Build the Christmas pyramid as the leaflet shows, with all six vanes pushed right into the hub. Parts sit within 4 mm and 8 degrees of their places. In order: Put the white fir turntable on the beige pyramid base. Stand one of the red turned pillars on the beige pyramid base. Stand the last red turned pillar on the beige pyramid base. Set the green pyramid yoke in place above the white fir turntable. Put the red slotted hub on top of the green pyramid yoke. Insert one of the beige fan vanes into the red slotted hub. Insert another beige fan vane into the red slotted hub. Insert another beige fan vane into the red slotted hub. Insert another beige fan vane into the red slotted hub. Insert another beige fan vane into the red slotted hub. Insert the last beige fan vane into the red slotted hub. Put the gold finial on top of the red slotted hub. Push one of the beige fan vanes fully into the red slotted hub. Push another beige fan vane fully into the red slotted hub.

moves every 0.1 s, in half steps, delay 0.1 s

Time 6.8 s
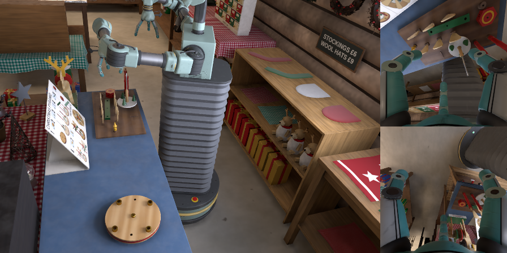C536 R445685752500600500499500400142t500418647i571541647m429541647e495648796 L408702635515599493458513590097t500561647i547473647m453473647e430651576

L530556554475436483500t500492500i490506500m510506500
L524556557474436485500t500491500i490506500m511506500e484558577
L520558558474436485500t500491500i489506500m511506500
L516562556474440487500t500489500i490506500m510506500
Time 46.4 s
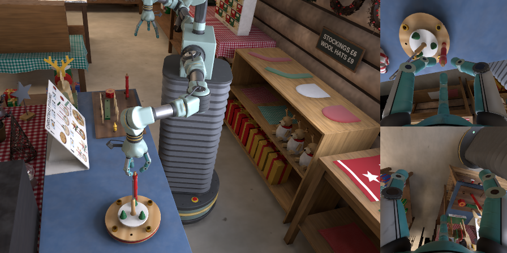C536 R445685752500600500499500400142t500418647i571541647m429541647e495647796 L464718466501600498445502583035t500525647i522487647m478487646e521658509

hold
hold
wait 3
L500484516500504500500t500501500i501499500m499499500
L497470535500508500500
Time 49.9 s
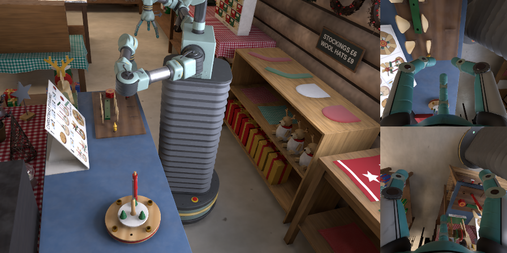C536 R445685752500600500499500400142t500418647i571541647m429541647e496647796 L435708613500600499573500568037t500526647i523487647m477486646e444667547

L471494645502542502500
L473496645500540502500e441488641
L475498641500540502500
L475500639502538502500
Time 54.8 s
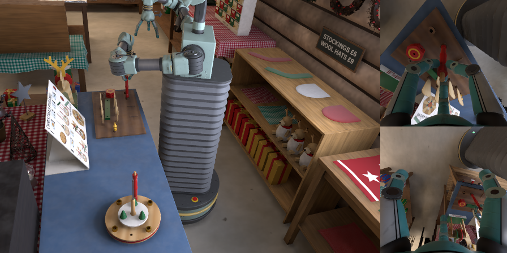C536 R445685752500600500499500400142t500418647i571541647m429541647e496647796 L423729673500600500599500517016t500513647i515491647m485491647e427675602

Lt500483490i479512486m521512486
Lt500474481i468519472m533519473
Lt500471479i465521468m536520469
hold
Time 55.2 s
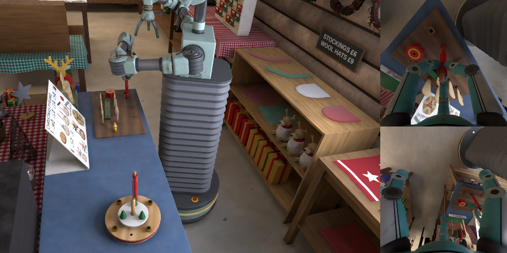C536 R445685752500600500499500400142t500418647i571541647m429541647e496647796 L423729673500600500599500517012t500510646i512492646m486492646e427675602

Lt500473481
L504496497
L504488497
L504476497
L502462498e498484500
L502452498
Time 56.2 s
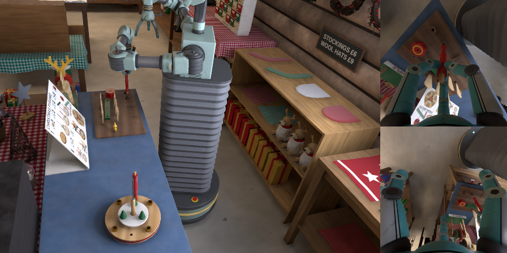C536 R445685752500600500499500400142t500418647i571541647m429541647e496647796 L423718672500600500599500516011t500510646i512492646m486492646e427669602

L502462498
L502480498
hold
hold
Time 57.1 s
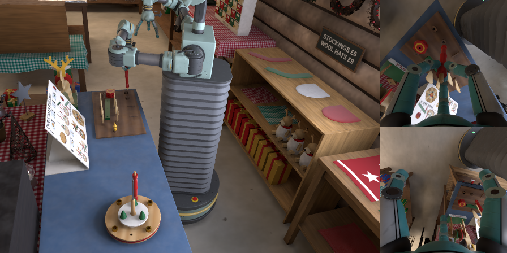C536 R445685752500600500500500400142t500418647i571541647m429541647e496647796 L423712672500600500599500517011t500510645i513492646m486492646e426663603

B493529516
L504496487502500500500 B490543524
L505494479 B487554530
B485561533
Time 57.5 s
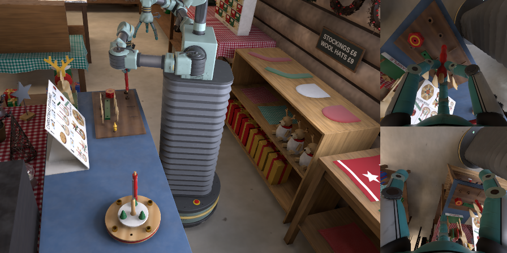C536 R443686742500600499503499400142t500418647i571541647m429541647e492647785 L425712661500600499598500520011t500510645i513492646m486492646e431663588

B484563535
B485558533
B487550528
B490538522
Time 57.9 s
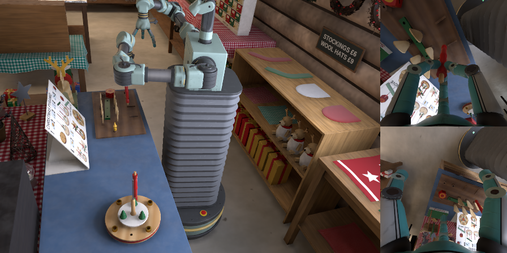C536 R443685705500600501513501401142t500418647i571541647m429541647e487647757 L431712624500600501596500529011t500510645i513492646m486492646e443663556

Lt500474483i465520469 B494524514
hold
hold
hold
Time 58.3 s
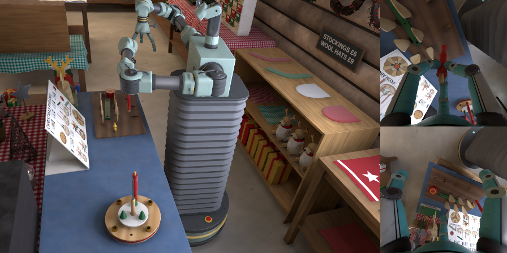C536 R444685691500600500517500401142t500418647i571541647m429541647e486647745 L436712609500600501594500533011t500510645i512492646m486492646e450663543

hold
hold
hold
hold
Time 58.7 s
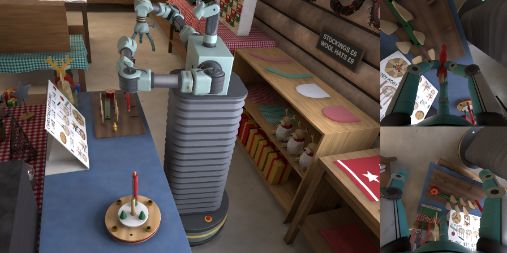C536 R442686694501600500516499401142t500418647i571541647m429541647e485647745 L435712612500600500594500533011t500510645i512492646m486492646e450663543

hold
hold
hold
hold
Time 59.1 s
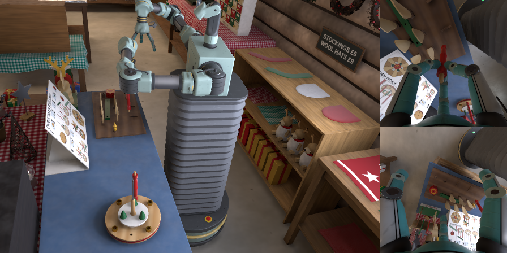C536 R443685693500600500517500401142t500418647i571541647m429541647e485647745 L435712610500600500594500533011t500510645i512492646m486492646e450663542

hold
hold
L503476495
L501452496500498500500
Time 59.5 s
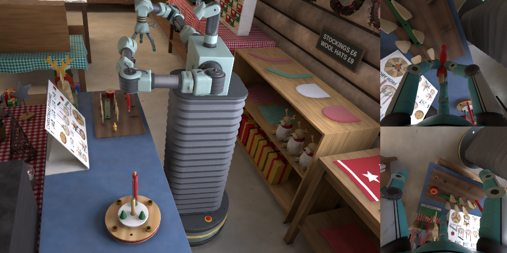C536 R443685693500600500517500401142t500418647i571541647m429541647e485647745 L435712611500600500594500533011t500510645i512492646m486492646e450663542

L494414489500492500500
L487388478500484500500
L469382454500468502500t499475483i465520468m537518469e511420478
L454394432500454502500e515434464
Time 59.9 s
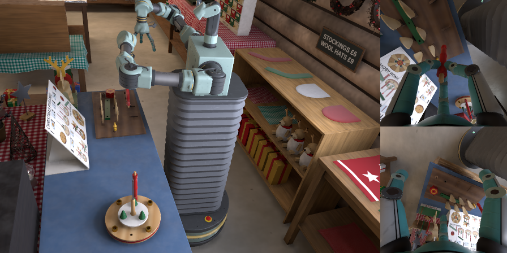C536 R443685693500600500517500401142t500418647i571541647m429541647e485647745 L434702610500600500593500536011t500510645i512492646m486492646e451655542

L441426411500440502500
L436456400500432502500
L435478392500428502500
L436486388500426502500
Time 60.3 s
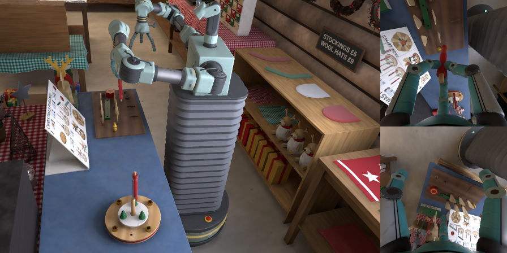C536 R443685693500600500517500401142t500418647i571541647m429541647e485647745 L426689598499600500580500560011t500510645i513492646m486492646e453647535

L442488385500426502500
L445488380500428502500
L451490376499428504500e521506445
L456490373499428504500
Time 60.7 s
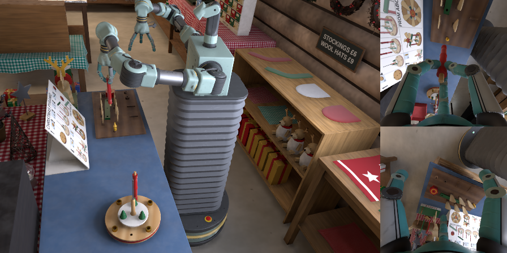C536 R443685693500600500517500401142t500418647i571541647m429541647e485647745 L416687581499600500550500587011t500510645i513492646m486492646e456646525

L462492370500428502500
L468492367500426502500
L473490364500426502500
L479490364500426502500
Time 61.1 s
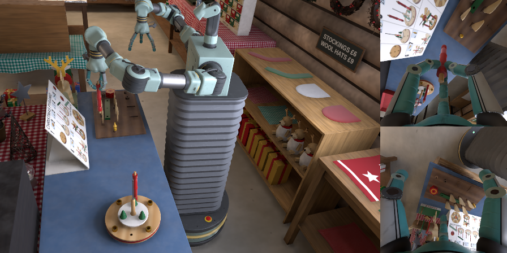C536 R443685693500600500517500401142t500418647i571541647m429541647e485647745 L408686561498600499513501599011t500510645i513492646m486492646e460646516

L487492360500428502500
L493492360500428502500
L499494357500428502500
L504494356502428502500
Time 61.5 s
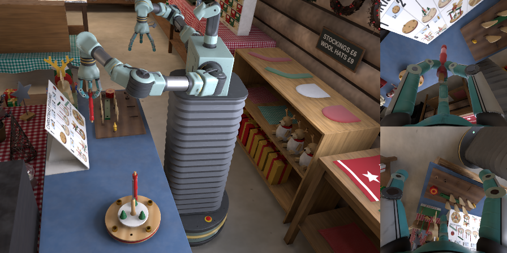C536 R443685693500600500517500401142t500418647i571541647m429541647e485647745 L405685540497600499474500596011t500510645i513492646m486492646e465646507

L510496355502428502500t499475484i464519468m537517468
L519496356502428502500e540492452
L525498357500426502500
L531498356500426502500
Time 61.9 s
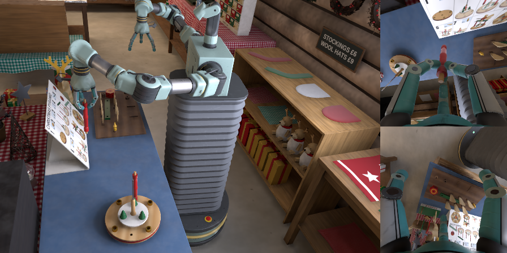C536 R443685693500600500517500401142t500418647i571541647m429541647e486647745 L405684518497600499439499579011t500510645i513492646m486492646e472646498

L539500357502426502500
L545500359502428502500
L551502360502428500500
L558504361502428500500
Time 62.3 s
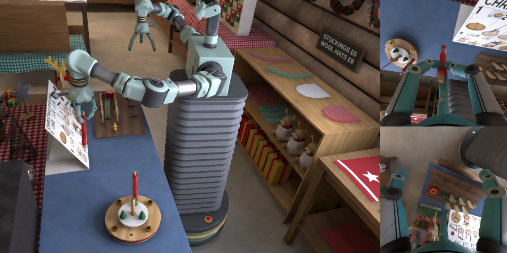C536 R443685693500600500517500401142t500418647i571541647m429541647e486647745 L410685495497600499413498549011t500510645i513492646m486492646e479645490

L564506364502428500500
L571508367502428500500
L577508370502428500500
L582508374502426500500
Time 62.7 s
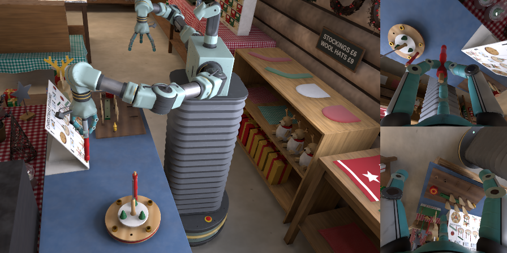C536 R443685693500600500517500401142t500418647i571541647m429541647e486647745 L418686474498600499401498512011t500510645i513492646m486492646e488646483

L588510377502426498500e552500471
L595512380504428497500
R502498502 L599514385504428497500
L606516389504428497500
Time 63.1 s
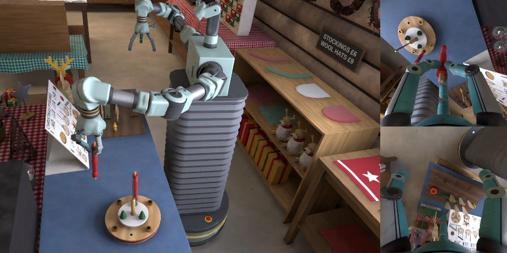C536 R443685693500600500517500401142t500418647i571541647m429541647e485647745 L431688454499600500404499472011t500510645i513492646m486492646e496647477

L611516396504428497500
L615520399504428497500t499476484
L615528408504430497500
L610540416501436496500
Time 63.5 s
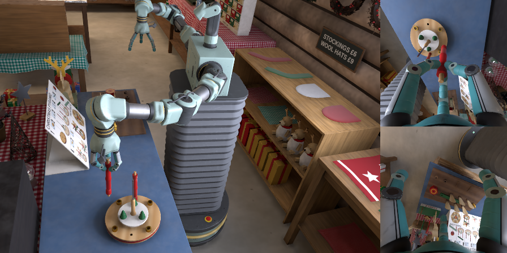C536 R443685693500600500517500401142t500418647i571541647m429541647e486647745 L447691437499600502422501438011t500510645i513492646m487492646e506648472

L594558433501446496500
L578576447502456498500
L556590464502468498500
L539596474500478500500
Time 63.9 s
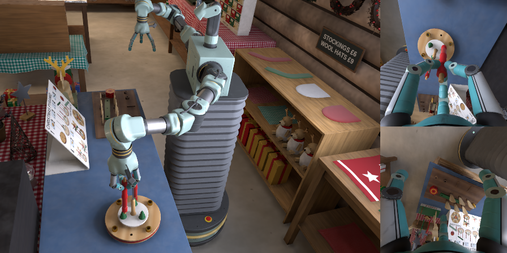C536 R443685693500600500517500401142t500418647i571541647m429541647e485647745 L462699424500600504445503416011t500510645i513492646m487492646e514653469

L526594484500486500500
L517590492500492500500
L510576497
L506558501500498500500
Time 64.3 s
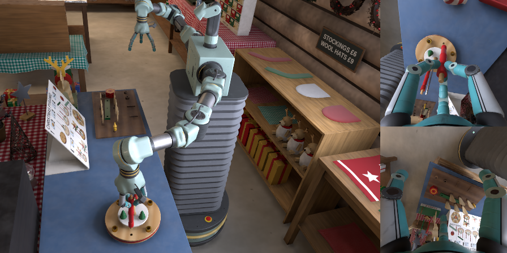C536 R443685693500600500517500401142t500418647i571541647m429541647e485647745 L467714420500600504454504411011t500510645i513492646m487492646e518661467

L502534502
L503514504
Lt499476485i464519467m538517467
hold
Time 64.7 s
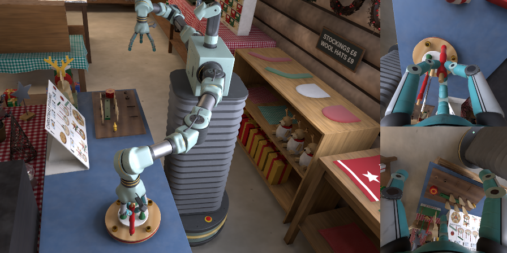C536 R443685693500600500517500401142t500418647i571541647m429541647e485647745 L468722420501600504455504411011t500510645i513492646m487492646e518664467

hold
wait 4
L501496506
hold
hold
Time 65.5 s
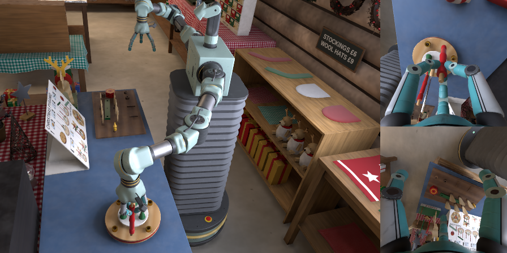C536 R443685693500600500517500401142t500418647i571541647m429541647e485647745 L468722420500600504455504411011t500510646i513492646m487492646e518664467

hold
L503496504
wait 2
L501502508t499477485
L498506512
L498510512
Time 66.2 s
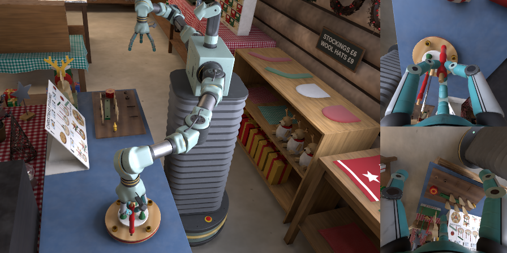C536 R443685693500600500517500401142t500418647i571541647m429541647e485647745 L468722421500600504455504411011t500510646i513492646m487492646e519664467

L499510510
L501506506
hold
hold
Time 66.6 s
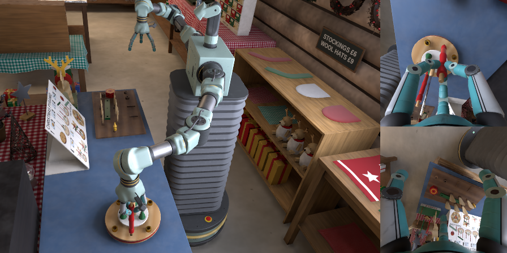C536 R443685693500600500517500401142t500418647i571541647m429541647e485647745 L467724422501600504455504411011t500510646i513492646m487492646e520665467

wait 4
L502502502
L500508502
L500516502
L500522502
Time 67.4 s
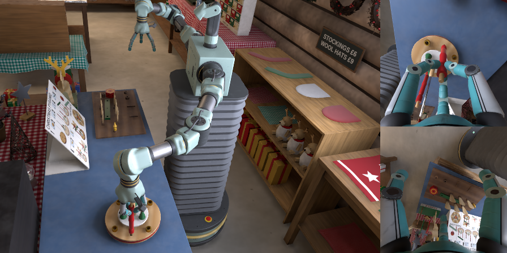C536 R443685693500600500517500401142t500418647i571541647m429541647e485647745 L467725422500600504455504411011t500510646i513492646m487492646e519666467

L502522502
L502520502
Lt499477486i463518466
hold
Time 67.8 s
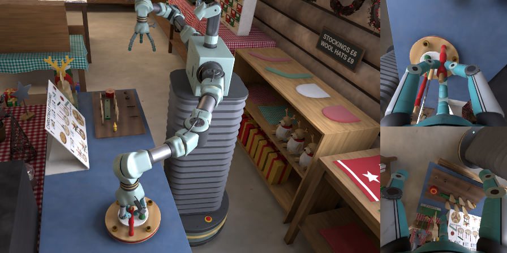C536 R443685693500600500517500401142t500418647i571541647m429541647e485647745 L467729422501600504455504411011t500510646i513492646m487492646e519667467

hold
hold
hold
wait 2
Lt500488494i478511486m522510487
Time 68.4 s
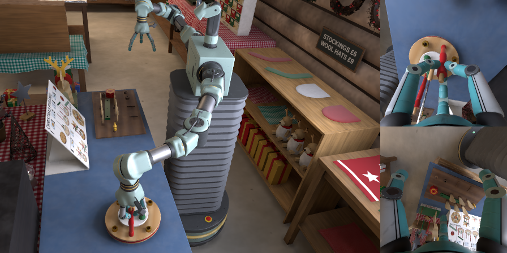C536 R443685693500600500517500401142t500418647i571541647m429541647e485647745 L467729422500600504455504411012t500511646i513492646m486492646e519667467

Lt500501500i499500500m501500500
Lt500501500i501499500m499499500
Lt500502500i502499500m498499500
Lt500503499i502499499m498498499
Lt500510500i506497500m494496500
Lt500512500i508496500m492496500
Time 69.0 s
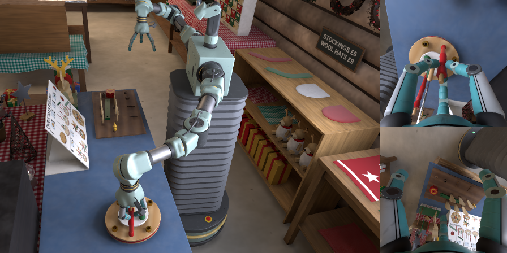C536 R443685693500600500517500401142t500418647i571541647m429541647e485647745 L467730422501600504455504411019t500514646i516490646m483490646e519668467

Lt500509501i505497501m495498501
Lm499500500
hold
L502490502
L502476502i500501500
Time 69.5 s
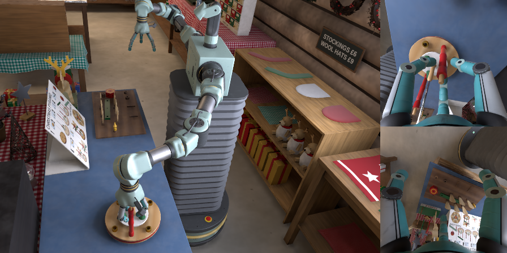C536 R443685693500600500517500401142t500418647i571541647m429541647e485647745 L467730422500600504455504411034t500525646i522487647m478487646e519668467

L502458502
L502440502
L502434500
L504438499
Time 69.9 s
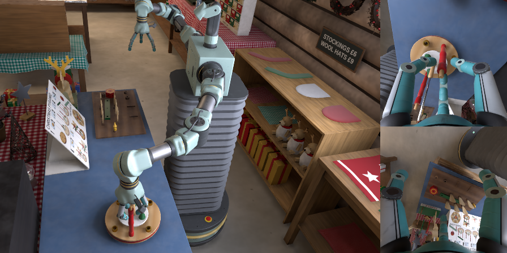C536 R443685693500600500517500401142t500418647i571541647m429541647e485647745 L467725422500600504455504411034t500525647i522488647m478487646e519666467

L504454501
L502472502
hold
hold
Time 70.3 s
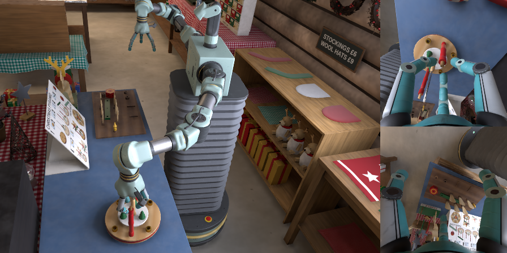C536 R443685693500600500517500401142t500418647i571541647m429541647e485647745 L467717422500600504455504411034t500525647i522488647m478487646e519662467

hold
hold
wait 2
L498482516502496502500t500509500i507496500m492496501
L491470536504492501500t500517500i515491500m485492501
